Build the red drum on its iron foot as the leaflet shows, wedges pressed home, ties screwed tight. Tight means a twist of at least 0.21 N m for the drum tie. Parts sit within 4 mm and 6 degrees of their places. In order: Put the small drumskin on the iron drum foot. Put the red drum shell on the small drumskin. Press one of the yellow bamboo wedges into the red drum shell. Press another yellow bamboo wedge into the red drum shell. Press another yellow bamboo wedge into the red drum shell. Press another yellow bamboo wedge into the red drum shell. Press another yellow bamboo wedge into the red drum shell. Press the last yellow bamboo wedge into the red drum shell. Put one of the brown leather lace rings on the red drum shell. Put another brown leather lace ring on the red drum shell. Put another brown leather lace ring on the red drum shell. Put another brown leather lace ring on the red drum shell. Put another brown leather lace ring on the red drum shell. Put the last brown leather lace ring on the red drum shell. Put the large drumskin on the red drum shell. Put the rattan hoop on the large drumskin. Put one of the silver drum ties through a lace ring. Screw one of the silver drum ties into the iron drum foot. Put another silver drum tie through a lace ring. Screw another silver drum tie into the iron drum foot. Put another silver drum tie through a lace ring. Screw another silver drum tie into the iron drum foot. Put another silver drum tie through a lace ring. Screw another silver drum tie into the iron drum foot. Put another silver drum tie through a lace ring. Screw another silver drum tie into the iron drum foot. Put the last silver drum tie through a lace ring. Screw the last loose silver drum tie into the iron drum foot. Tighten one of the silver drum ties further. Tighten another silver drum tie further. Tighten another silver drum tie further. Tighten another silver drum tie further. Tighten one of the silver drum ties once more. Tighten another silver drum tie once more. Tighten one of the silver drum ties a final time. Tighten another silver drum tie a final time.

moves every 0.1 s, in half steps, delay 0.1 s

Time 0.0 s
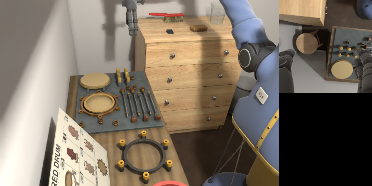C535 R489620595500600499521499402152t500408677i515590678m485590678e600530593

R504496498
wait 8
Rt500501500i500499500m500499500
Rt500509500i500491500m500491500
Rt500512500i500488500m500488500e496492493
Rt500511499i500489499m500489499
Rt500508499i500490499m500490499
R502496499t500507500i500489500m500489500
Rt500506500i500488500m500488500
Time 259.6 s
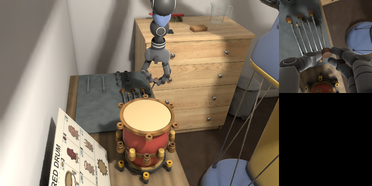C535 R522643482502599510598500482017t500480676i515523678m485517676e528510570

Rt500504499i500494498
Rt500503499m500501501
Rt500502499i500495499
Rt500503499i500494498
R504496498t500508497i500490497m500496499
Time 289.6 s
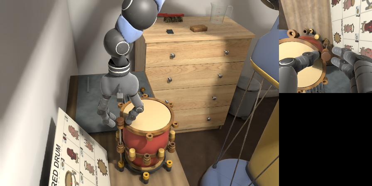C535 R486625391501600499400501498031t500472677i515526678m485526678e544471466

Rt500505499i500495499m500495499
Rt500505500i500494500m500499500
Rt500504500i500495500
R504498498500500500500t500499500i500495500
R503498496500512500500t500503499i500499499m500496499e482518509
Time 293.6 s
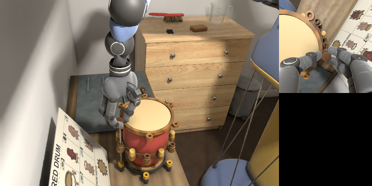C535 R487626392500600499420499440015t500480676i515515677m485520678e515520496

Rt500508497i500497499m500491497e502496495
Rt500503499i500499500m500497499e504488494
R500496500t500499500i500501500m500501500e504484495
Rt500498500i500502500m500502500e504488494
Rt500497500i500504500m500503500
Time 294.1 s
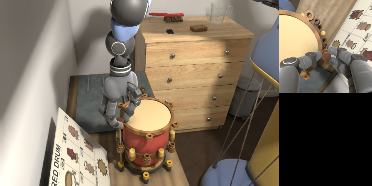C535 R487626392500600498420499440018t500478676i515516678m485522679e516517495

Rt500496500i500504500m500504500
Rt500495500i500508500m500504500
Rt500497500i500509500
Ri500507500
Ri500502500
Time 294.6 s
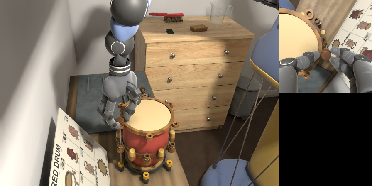C535 R486626392500600499420499439030t500473677i515526678m485526679e516517495

R504494498
R505474502500496500500e509466495
R512450505500490500500e521424496
R532438522500470500500e531394511
R553440542500448500500e529402539
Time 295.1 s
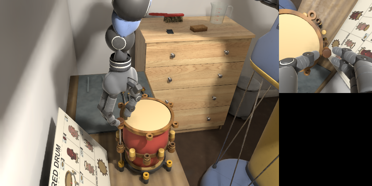C535 R488619393500600498424499435031t500473676i515526678m485526679e520502496

R560446555500436500500e523426558
R555454559499432498500e517448563
R547466561501430497500e514458562
R541478562501430497500e514464562
R537486564502432499500e509482565
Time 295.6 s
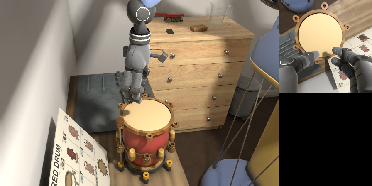C535 R502607408500600497475497403031t500473676i515526678m485526679e526485513

R534488566500432500500e506492569
R530494568499432498500e508492568
R527500567501430497500e511488562
R526512568502430499500e510492555
R523524567502432499500e508498554
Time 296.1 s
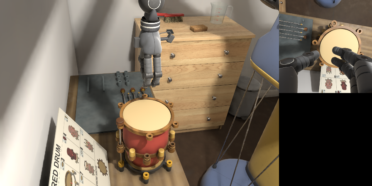C535 R510607426501600497539496408031t500473676i515526678m485526679e529481531

R519544567502434499500e502510548
R515566564502438499500e495524543
R509584556500448500500e486540534
R502594544500460500500e479550520
R500600536502468499500e475554508
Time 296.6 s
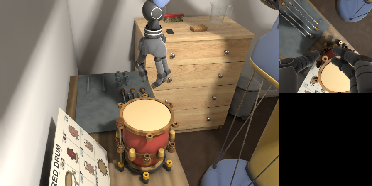C535 R513624443503600497581496442031t500473676i515526678m485526679e527488541

R498602530500472500500e475560508
R498600530500474500500e475562508
R499600532500474500500e476564506
R498602530499474503500e479564502
R497602529499474503500e478578514
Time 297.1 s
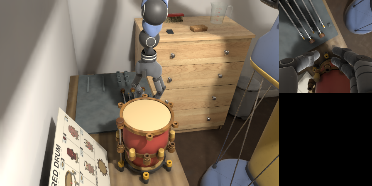C535 R512652452504600499594496465031t500473676i515526678m485526679e521504541

R498596526500478500500e476610532
R498592523500480500500e479626542
R501576515e487594527
R503552505499496503500e492566511
R504526498e496542509
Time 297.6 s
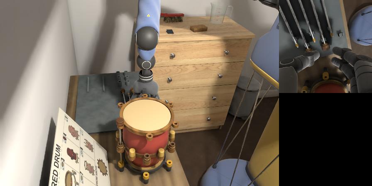C535 R511676459504600499598496481031t500473676i515526678m485526679e517528547

Re499522507
hold
hold
hold
hold
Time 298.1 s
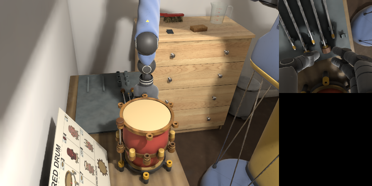C535 R511679459504600499598496481031t500473676i515526678m485526679e517530548

R502510499e499534512
R502522499e498556514
R503528501e498548510
R503522501e499532503
R504512498e499516498
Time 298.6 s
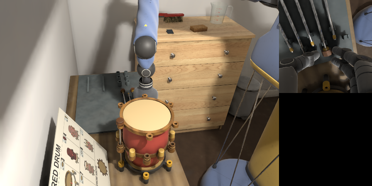C535 R511684459504600499598496481031t500473676i515526678m485526679e516539550

R502502499e500504500
Rt500499500e500504500
R502498499
Rt500503500i500497500m500495499
Rt500504500i500496500m500494499
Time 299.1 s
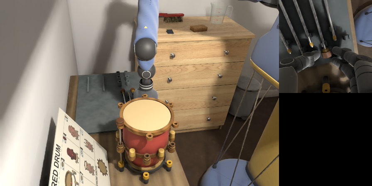C535 R511685459503600499598496481029t500474676i515526678m485526678e516539550

hold
Rt500499500i500501500m500499500
Rt500501499i500499499m500499499
Rt500504499i500496499m500497499
Rt500506498i500494499m500496499
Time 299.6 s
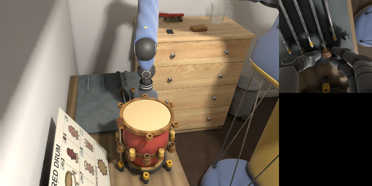C535 R511685459504600499598496481022t500478676i515524677m485521677e516539550

Rt500505499i500495499
Rt500503499
Ri500495499
Rt500503499
Rm500499500
hold
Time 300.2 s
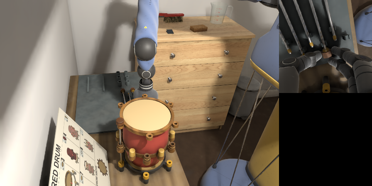C535 R511685459504600499598496481019t500479675i515524678m485518677e516539550

Rt500504499i500494498
hold
Rm500499500
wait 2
Rt500504499i500493498
hold
R502496499
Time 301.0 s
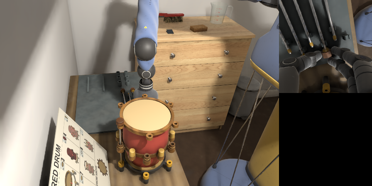C535 R511685459504600499598496481018t500480676i515523678m485516677e516539550

R502486499503500501500
R502474499
R502454499503500501500
R503436505504500500500
R499422512507500501500
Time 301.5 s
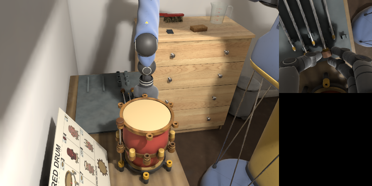C535 R511676459503600501598497481018t500480676i515523678m485516677e517533551

R498416519507500501500
R498416528507500501500e514442520
R496420536507500501500e517442520
R493424544509500500500e519448528
R491428547e523454536
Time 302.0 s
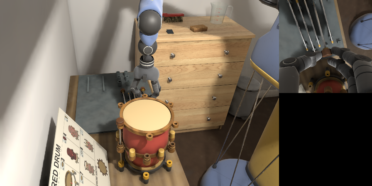C535 R509655468502600507598500481017t500480676i515523678m485516677e521518557

R492436551506500499500
R494446550507500501500
R495462539
R497474524504500500500
R499486512
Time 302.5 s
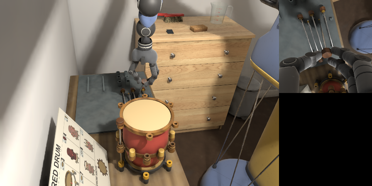C535 R507643480501599510598500481017t500480676i515523678m485516677e527510566

R501492502
hold
hold
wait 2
Rt500508498i500491498m500497499
R504496498t500513495i500487496m500493497
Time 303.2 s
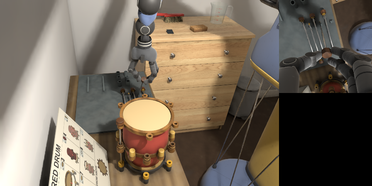C535 R507642480502599511598500481017t500480676i515523678m485516676e527509566

R504482498
R504460498t500513495i500485495m500494498
R500440491498504501500e514470509
R494426480496512500500m500497500e516466510
R489424465490522498500i500484495e514474511
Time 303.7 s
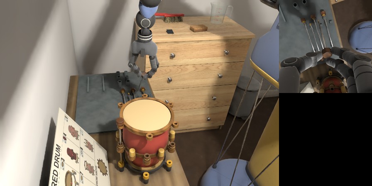C535 R507631478502600509597500477013t500482675i515523678m485512675e530503567

R483430453486530498500
R481434445483536497500
R480436443484538499500
R480438443483538502500
R482438442481538503500e506498512
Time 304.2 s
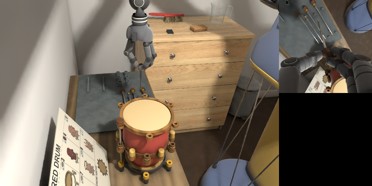C535 R501614464503600494585494448013t500482675i515523678m485512676e532500569

R483436441482538505500e506492508
R483436441483538506500t500513495i500483494
R483438441483538506500
R482440442484536508500
R482440442484536508500
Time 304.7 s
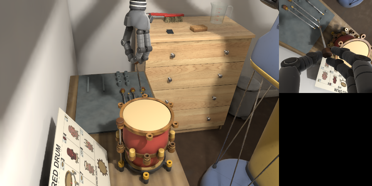C535 R495598449493598480563489423013t500482675i515523678m485512676e533497569

R483438441485538510500e501486488
R484438443486538512500e500482482
R486438442486538512500e500476473
R486440442487538514500
R486440442489538514500
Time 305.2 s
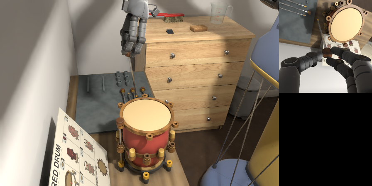C535 R489582433475593473533482407013t500482675i515523678m485512676e532491561

R485440440489538514500
R483442441489536514500
R489458452493530513500
R494482467496522509500
R497498481498512505500
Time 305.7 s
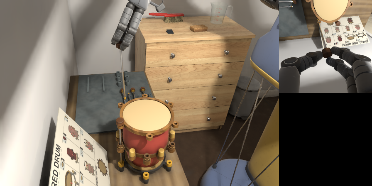C535 R485570420458588477506478403013t500482675i515523678m485512676e531483546

R501502493499504503500
hold
hold
Ri500482493m500498500
hold
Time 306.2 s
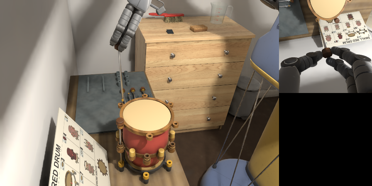C535 R484571420457587478505477403013t500482675i515523678m485512676e531483545

hold
hold
R504496498
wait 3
R504500500499500503500
R504500503496500506500
R505502504496500506500e501506515
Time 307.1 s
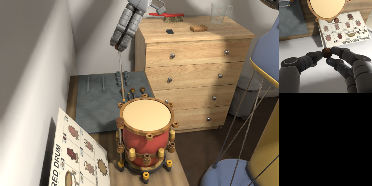C535 R484571420455587477505477403013t500482675i515523678m485512676e531484546

R505504504496500506500e502504513
R504510500
R504516498
R504520498
R502524499
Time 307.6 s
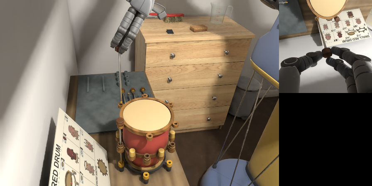C535 R485574421453585476506475403013t500482675i515523678m485512676e530485547

R504538498
R504556498
R504572498e479542495
R504576498e481540494
R505570497
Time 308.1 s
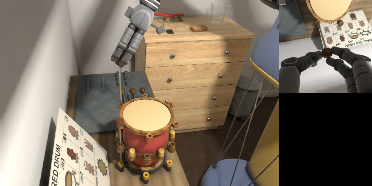C535 R484589421452585476505475403013t500482675i515523678m485512676e526493546

R505562497i500481493m500499500
R504564498
R504570498
R504576498e482550496
R505576497e483548493
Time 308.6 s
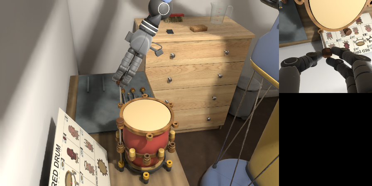C535 R485609421453585476505475403013t500482675i515523678m485512676e521505544

R505564497e487544496
R504550498e489538501
R504534498
R505524497
R505516497501500502500
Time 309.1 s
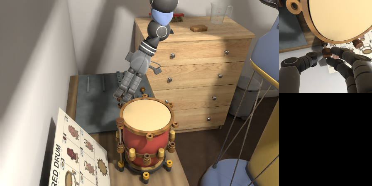C535 R485624420452585476506475403013t500482675i515523678m485512676e518513542

R505506497
Ri500486496m500495498
R505500497
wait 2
Rt500507498i500493498m500499500
R504500495t500501500i500499500m500501500
Rt500499500i500502500m500502500
Rt500497500i500503500m500504500
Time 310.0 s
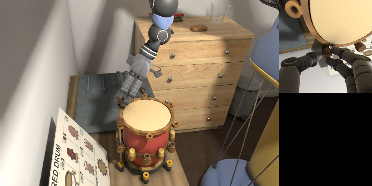C535 R485625420452584476506476403014t500480676i515523679m485511676e518513541

Rt500497500i500504500m500505501
Rt500492500i500507500m500514502
Rt500490500i500505500m500518502
Rt500492500i500502500m500517502
Rt500497500m500507501
